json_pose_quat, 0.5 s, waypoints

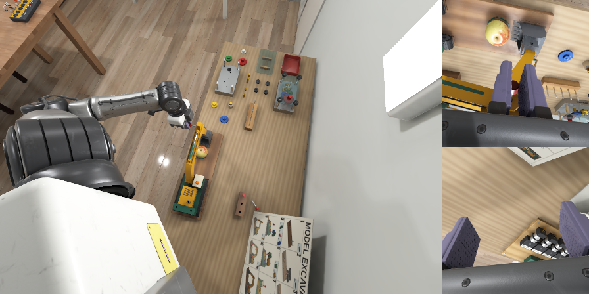R 60 -239 210, -2 -1 -100, 2 -100 1, 94. L 247 442 235, 9 -9 -99, 69 73 0, 12. Base. Head 61 69. Camera 187 49 937, 18 31 -93, 87 -49 0
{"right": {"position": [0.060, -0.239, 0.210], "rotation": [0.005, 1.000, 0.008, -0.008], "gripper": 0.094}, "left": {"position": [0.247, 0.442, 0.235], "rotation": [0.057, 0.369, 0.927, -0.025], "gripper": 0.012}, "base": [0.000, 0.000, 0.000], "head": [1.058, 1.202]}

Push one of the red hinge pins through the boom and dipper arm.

{"right": {"position": [0.060, -0.240, 0.210], "rotation": [0.004, 1.000, 0.008, -0.007]}, "left": {"position": [0.256, 0.433, 0.235], "gripper": 0.006}, "head": [1.055, 1.201]}
